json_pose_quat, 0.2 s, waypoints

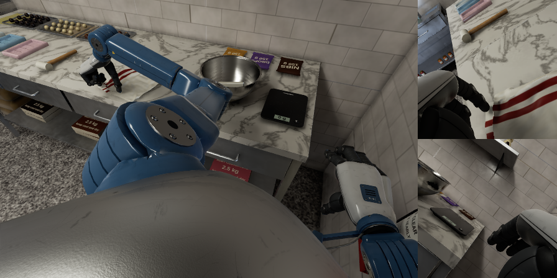R 525 244 59, 33 46 -82, 47 67 57, 136, tips 21 -15 175, 30 149 177, 6 149 178, -18 150 173, -40 147 146. L -18 1033 29, 7 4 -100, 72 -70 2, 61, tips 22 -16 177, 30 -134 178, 9 -62 99, -14 -58 88, -31 -57 79. Camera 85 78 593, 26 62 -74, 92 -38 0
{"right": {"position": [0.525, 0.244, 0.059], "rotation": [0.093, 0.289, 0.910, 0.282], "gripper": 0.136, "thumb": [0.021, -0.015, 0.175], "index": [0.030, 0.149, 0.177], "middle": [0.006, 0.149, 0.178], "ring": [-0.018, 0.150, 0.173], "little": [-0.040, 0.147, 0.146]}, "left": {"position": [-0.018, 1.033, 0.029], "rotation": [0.004, -0.920, -0.389, -0.039], "gripper": 0.061, "thumb": [0.022, -0.016, 0.177], "index": [0.030, -0.134, 0.178], "middle": [0.009, -0.062, 0.099], "ring": [-0.014, -0.058, 0.088], "little": [-0.031, -0.057, 0.079]}}

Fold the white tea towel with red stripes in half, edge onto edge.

{"right": {"position": [0.525, 0.244, 0.058], "index": [0.030, 0.148, 0.177]}, "left": {"position": [-0.017, 1.033, 0.018], "rotation": [0.003, -0.920, -0.390, -0.037], "middle": [0.009, -0.062, 0.098], "ring": [-0.014, -0.058, 0.089], "little": [-0.030, -0.056, 0.079]}}
